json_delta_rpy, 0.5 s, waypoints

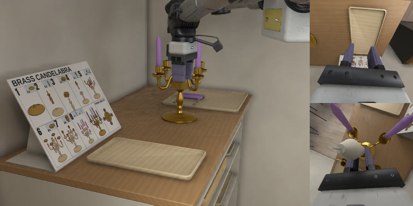R 397 -231 1204, -13 63 -76, 98 20 -1, 20. L 400 227 1132, 1 0 -100, 44 90 0, 38. Base. Camera 431 1236 1321, 5 -96 -26, -100 -5 1

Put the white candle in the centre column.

{"right": {"position": {"x": 0.3, "y": -0.2, "z": -9.2}, "grip": 0.00}}
